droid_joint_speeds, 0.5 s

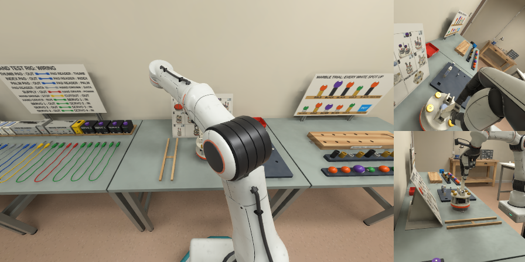R joints -31 23 68 -89 137 61, 591 150 223, 1 -8 -100, 5 -100 8, 4, tips 22 48 176, 22 83 177, 9 64 90, -14 61 79, -31 59 72. Torso joints 358. Base. Camera 27 159 620, 78 1 -62, 1 -100 0

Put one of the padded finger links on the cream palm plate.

[0.00, -0.02, 0.04, 0.03, -0.05, 0.05, 1.00, 0.000, 0.000, 0.000, 0.000, 0.000, 0.000, 0.000, 0.000, 0.000, 0.000, 0.000, 0.000, 0.000, 0.000, 0.000, 0.000, 0.000, 0.000, 0.000]
